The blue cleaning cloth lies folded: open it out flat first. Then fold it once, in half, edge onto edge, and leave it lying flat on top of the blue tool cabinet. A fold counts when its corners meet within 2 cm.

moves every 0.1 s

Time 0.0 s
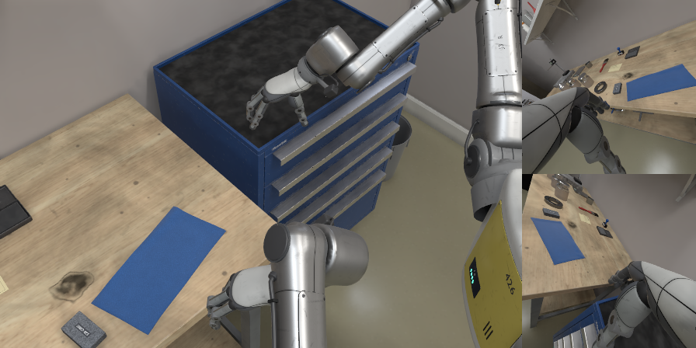C549 R512723481500600500400500504104t509490633i525612635m507613635r489613631e617637500 L498710354500600500600500496104t509510633i525388635m506387635r489387631e521675267

R502499499 L501499499
hold
R500499501500501501500
R498500504499503501500e500513510
R496501506498504502500e501521515
R494503507496505502500e500528519
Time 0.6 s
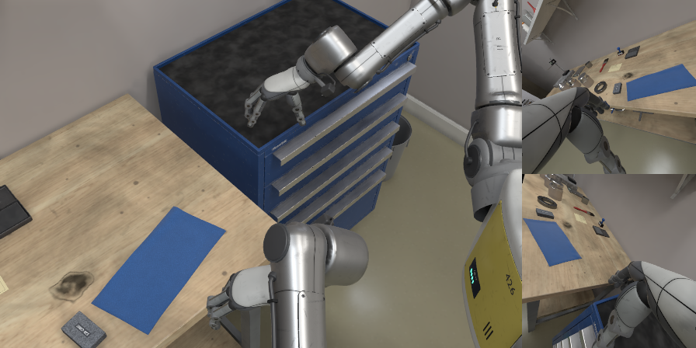C549 R511724482498600498400499508104t509490633i525612635m507613635r489613631e618641503 L498710353500600500600500496104t509510633i525388635m506387635r489387631e521675267

R492505508495507502500e498536522
R489508508495508502500e495544524
R485512504495508503500e490552525
R480515499494509502500
R475517493493508501500
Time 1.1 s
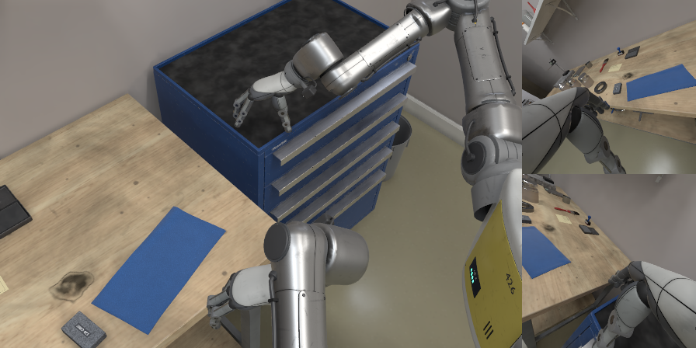C549 R501730485494599487403497524104t509490633i525612635m507613635r489613631e614663514 L498710354500600500600500496104t509510633i525388635m506387635r489387631e521675267

R471519486493507501500e468564515
R467519476494507501500e459561508
R464517466495506500500e449558500
R462515456495504499500e442555492
R462512448496503499500e438549484
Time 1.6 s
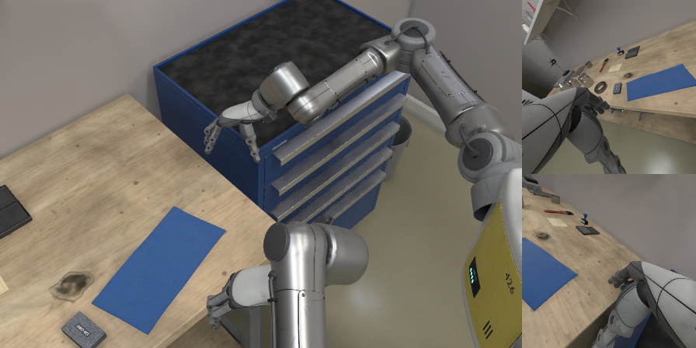C549 R482740469493597476406502534104t509490633i525612635m506613635r489613631e592694517 L498710354500600500600500496104t509510633i525388635m506387635r489387631e521675267

R463507442e437540477
R466502437500501500500e437532471
R470498435e439525466
R475494436502500501500e443518463
R480491439503500502500e449512462
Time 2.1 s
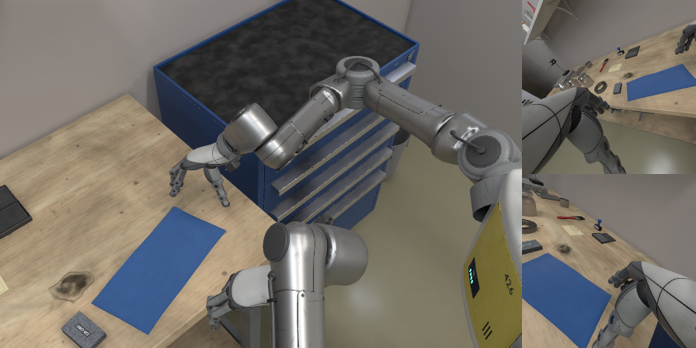C549 R465740436494597477406502535104t509490633i525612635m506613635r489613631e560709501 L498710353500600500600500496104t509510633i525388635m506387635r489387631e521675267

R485490445503500502500
R489490452502499502500
R493490461502499502500
R496492471502500501500
R499495482502500501500
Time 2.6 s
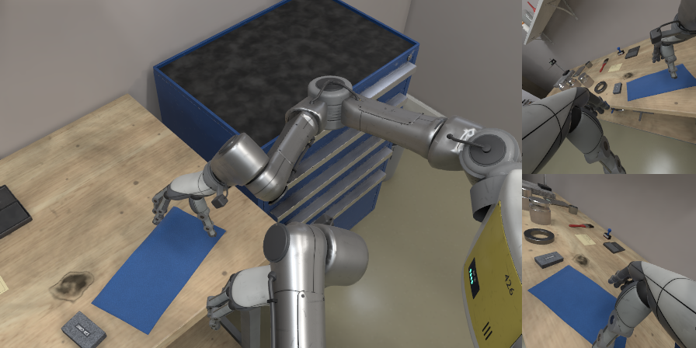C549 R460736415491598481406499535104t509490633i525612635m507613635r489613631e542711485 L498710353500600500600500496104t509510633i525388635m506387635r489387631e521675267

R500497492
hold
hold
hold
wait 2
R502499500
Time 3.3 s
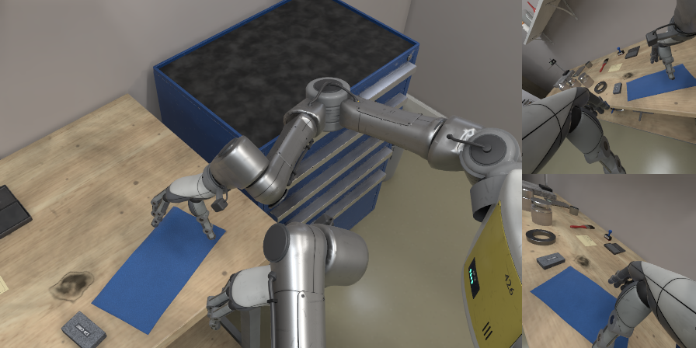C549 R460736414491598482406498535104t509490633i525612635m506613635r489613631e541711484 L498710353500600500600500496104t509510633i525388635m506387635r489387631e521675267

R503498499
hold
hold
hold
R501501500t500502501i500498501m500498500r500498500 L493505504502501500500t500498501i500502501m500502500r500502500
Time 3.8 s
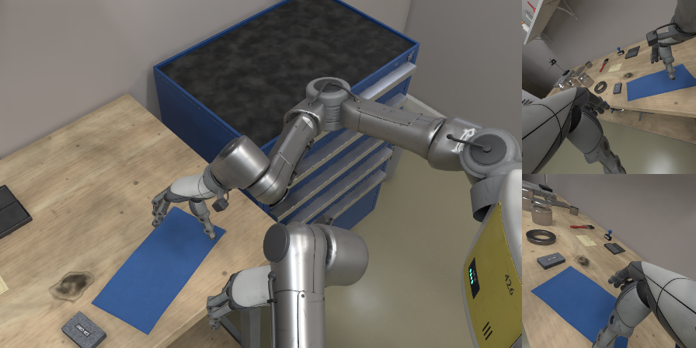C549 R460736414491598481406498535104t509490633i525612635m506613635r489613631e541711484 L498710354500600500600500495104t509510633i525388635m506387635r489387631e521675267

R500504500t500503501m500499500r500494500 L484511510503501501500t500497501m500501500r500506500
R500506500t500508502i500495501m500497500 L477515514504501501500t500492502i500505501m500503500r500506500
R500507500t500503500i500500499r500499500 L473517516506502501500t500497500i500500499m500503500r500501500
R500507501t500503500i500500499m500495500r500498500 L470520517507502501500t500497500i500500499m500505500r500502500
R500508500t500502499i500501498m500495500r500495500 L468521519507502502500t500498499i500499498m500505500r500505500
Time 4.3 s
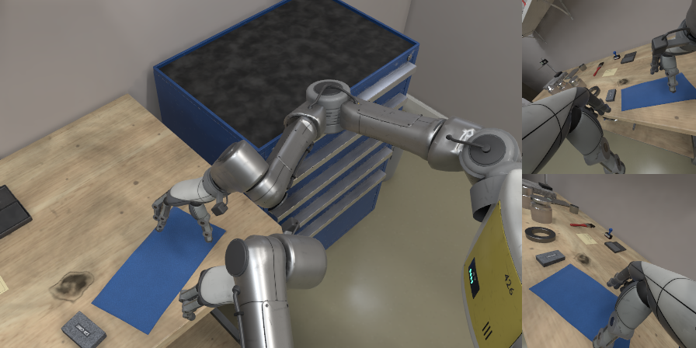C549 R460739414491598482406498535093t510497634i524604637m506607635r489607631e542713484 L484719362500600509600501493093t510503634i524396637m506393635r489393631e519683270

R500508500i500498498m500495500 L465523520507502502500i500502498m500505500
R500509500t501504499i500496498m500495500r500495500 L463524521508503502500t501496499i500505498m500505500r500505500
R500509501t501504500m500495500r500495500 L461525522508503502500t501496500i500502499m500505500r500505500
R500510500t501505500i500496500m500494500r500495500 L461526523508503502500t501495500i500504500m500505500r500505500
R500510500t501506500i500494500m500495500r500495500 L461526523509502502500t501494500i500506500m500505500r500505500e496530518
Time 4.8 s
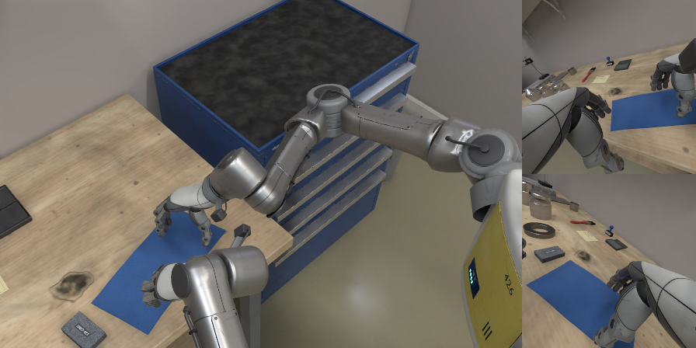C549 R459745415491598481406498535079t511503634i524599635m506599635r489598631e543716484 L463732375500598521599503487080t511497634i524401635m506401635r489402631e516695277

R500509500i500494500m500495500r500495500 L461525522509502502500m500505500r500505500e497531520
R500508500t501505500i500495500m500495500r500495500 L462525521508502503500t501495500i500506500m500505500r500505500
R500509500t501505500i501494500m500495500r500495500 L464524521508502503500t501495500i500506500m500505500r500505500
R501509501t501505500i501495500m500495500r500495500 L467523520508502502500t501495500i500506500m500505500r500505500
R500507501t501505500i500495500m500495500r500495500 L469520518507502502500t501495500i500505500m500505500r500505500
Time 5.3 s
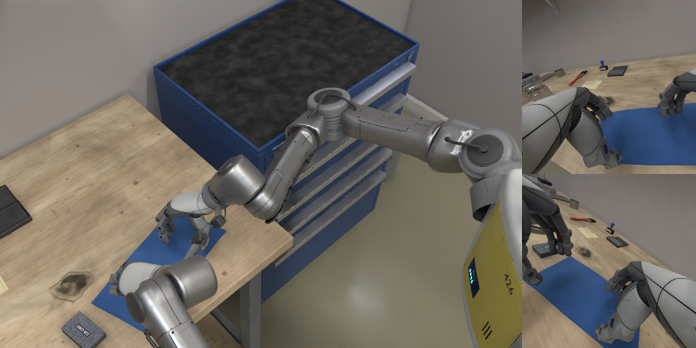C549 R459750415491598482406498535063t512511634i525589635m506591635r489590631e544719484 L443745387500594534598506484062t512489634i524411635m506409635r489410631e514707289

R500506500t501505500i500495500m500495500r500495500e500501500 L472518516506501502500t501495500i500505500m500505500r500505500
R500505499t501506500i500495500m500495500r500495500 L476516514506501502500t501496500i500505500m500505500r500505500
R501504499i500495500m500495500r500495500 L481513511505501502500t501496500i500505500m500505500r500505500
R501503499t501504500i500495500m500495500r500495500 L485509508504500502500t501496500i500505500m500505500r500505500
Rt500503500m500495500 L492504504t501496500m500505500
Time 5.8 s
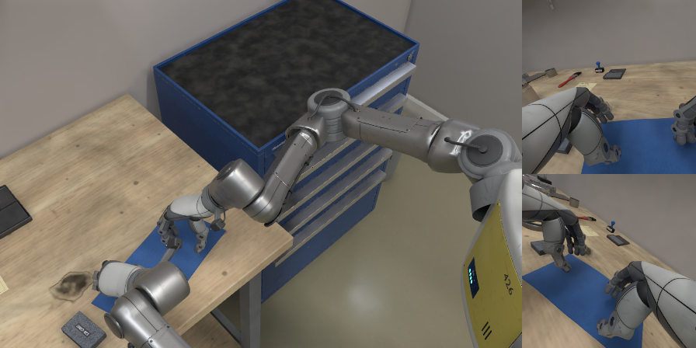C549 R458753415491598481406498535049t513518634i525582635m506583635r489583631e544719484 L432752393499591541598509482049t513483634i524418635m506416635r489417631e514713301

Rt500499500i499500500m501500500 Lt501496500
Rt500504500i500498500m500499500 L501499499t500498500i500501500m500501500
Rt500500501i500499500m500499500 L502499499500500501500t500493500i500504500m500502500
R501501499m500499500 L502501499t500499500i501500500m501500500
R502512499t500505500i500497500m500498500 L503512498m501500500
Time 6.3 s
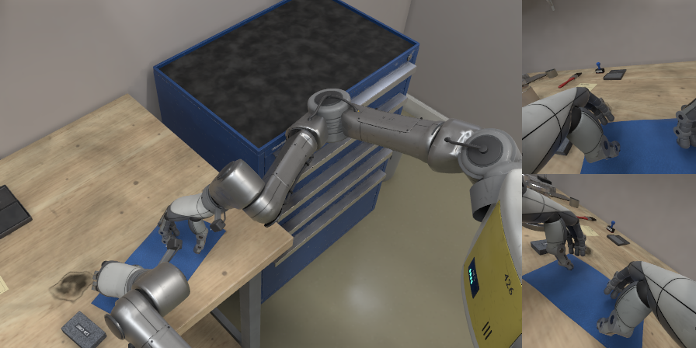C549 R458754415491598481406498535045t513519635i525580635m507581635r489581631e544720484 L432753394498591541598510482040t514477634i525421635m507420635r489419631e514713301

R503523498t500502500i500501500m500499500 L504522498m500499500
R502522498i500501500 L504522498i500499500
R501514499 L502515499
R502506500
L502501499
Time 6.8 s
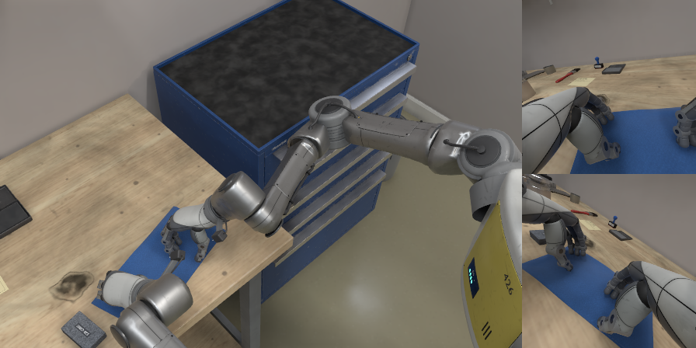C549 R459762415491598481406498535042t514522634i525580635m507580635r489581631e546725483 L432762393498591542598510482043t514478634i525420635m507419635r489419631e515718301

hold
R501500499m500501500
hold
Rt500499499
L502498499
L503497498
Rt500499500
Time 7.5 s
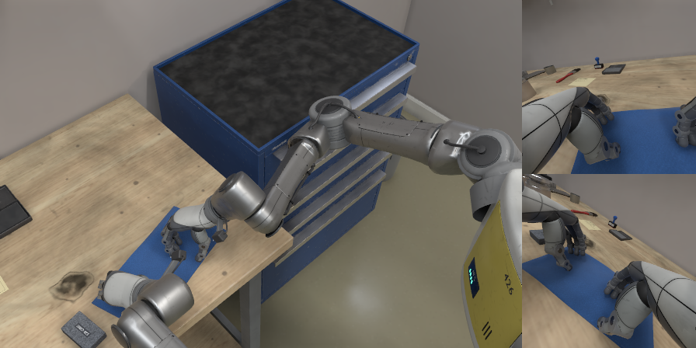C549 R459762415491598481406498535043t514521633i525580635m507580635r489581631e546725483 L433761393498591542598510482043t514478634i525420635m507419635r489419631e515718301

hold
hold
Rt500499501m500501501
R501500499
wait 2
Rt500499500 L501502499
L501504499
hold
